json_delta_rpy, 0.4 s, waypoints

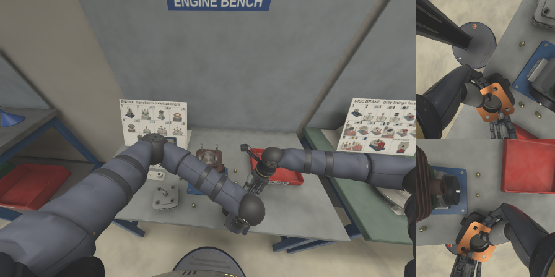R 396 -127 117, -53 45 -72, 61 -39 -69, 12, tips 15 34 124, 21 60 126, 4 61 126, -12 61 122, -28 63 110. L 320 -83 119, 65 -23 -73, 65 -34 68, 12, tips 15 -33 124, 21 -61 125, 4 -60 125, -12 -61 122, -28 -63 109. Base. Head 5 46. Camera 131 7 704, 70 6 -72, 8 -100 0

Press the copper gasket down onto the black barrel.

{"right": {"position": {"x": 1.0, "y": 0.1, "z": -8.6}, "rotation": {"roll": 0.0, "pitch": -0.1, "yaw": -0.5}, "thumb": {"thumb_x": -0.1, "thumb_y": 0.2, "thumb_z": 0.2}, "index": {"index_x": 0.0, "index_y": -0.2, "index_z": -0.1}, "middle": {"middle_x": 0.0, "middle_y": -0.2, "middle_z": -0.1}, "ring": {"ring_x": 0.0, "ring_y": -0.4, "ring_z": -0.1}, "little": {"little_x": 0.1, "little_y": 0.0, "little_z": 0.0}}, "left": {"position": {"x": -1.3, "y": 0.8, "z": -8.6}, "rotation": {"roll": 0.0, "pitch": 0.0, "yaw": -0.5}, "thumb": {"thumb_x": 0.2, "thumb_y": -0.1, "thumb_z": 0.0}, "index": {"index_x": 0.0, "index_y": 0.3, "index_z": -0.1}, "middle": {"middle_x": 0.0, "middle_y": -0.2, "middle_z": 0.7}, "ring": {"ring_x": 0.0, "ring_y": -0.3, "ring_z": 0.0}, "little": {"little_x": 0.1, "little_y": 0.0, "little_z": 0.0}}}
